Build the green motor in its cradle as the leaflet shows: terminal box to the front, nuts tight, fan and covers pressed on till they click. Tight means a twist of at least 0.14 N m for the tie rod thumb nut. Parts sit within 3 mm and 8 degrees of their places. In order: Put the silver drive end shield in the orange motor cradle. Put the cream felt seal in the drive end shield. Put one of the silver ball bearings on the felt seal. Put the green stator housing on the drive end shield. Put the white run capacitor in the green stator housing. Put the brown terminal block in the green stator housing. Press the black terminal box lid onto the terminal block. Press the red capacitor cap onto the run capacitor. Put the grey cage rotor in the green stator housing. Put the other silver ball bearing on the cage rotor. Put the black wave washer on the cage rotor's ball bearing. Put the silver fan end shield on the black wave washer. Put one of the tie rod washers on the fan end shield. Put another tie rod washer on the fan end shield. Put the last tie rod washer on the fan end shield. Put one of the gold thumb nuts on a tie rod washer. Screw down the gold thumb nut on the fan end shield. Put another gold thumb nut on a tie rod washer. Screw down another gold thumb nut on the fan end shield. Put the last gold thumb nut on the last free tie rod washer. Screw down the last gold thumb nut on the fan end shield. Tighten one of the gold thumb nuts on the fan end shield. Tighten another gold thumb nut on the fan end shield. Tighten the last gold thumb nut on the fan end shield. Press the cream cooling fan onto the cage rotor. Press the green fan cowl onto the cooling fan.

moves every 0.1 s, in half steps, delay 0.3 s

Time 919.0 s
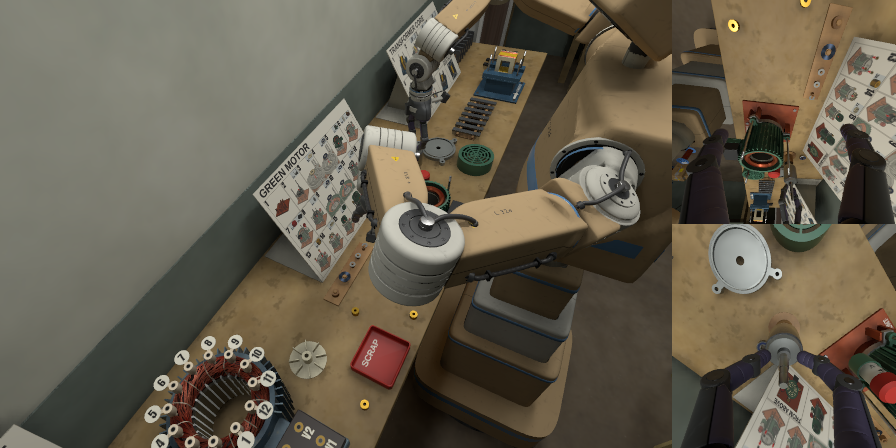C550 R543683481500600501528500404029t500477646i500523647e588584499 L514667389511594532405500532126t500575646i500426647e516591314

R498498500t500505499i500493498
R498496498t500501500i500498500
R498496498t500503499i500495499
Rt500500501i500500501
R502498500t500504499i500495499
Rt500500501i500499500
Ri500502501
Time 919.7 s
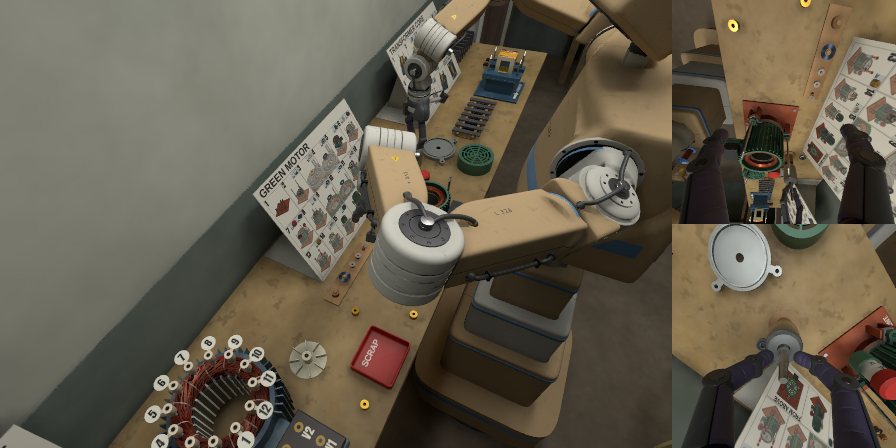C550 R542683480500600501528500404020t500481646i500517646e588584498 L514667389511594532405500532126t500575646i500426647e516591314

Ri500503501
hold
hold
R502498500
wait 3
Rt500505500i500496500
hold
Rt500505500i500496500
Rt500505500i500496500
Rt500505500i500496500
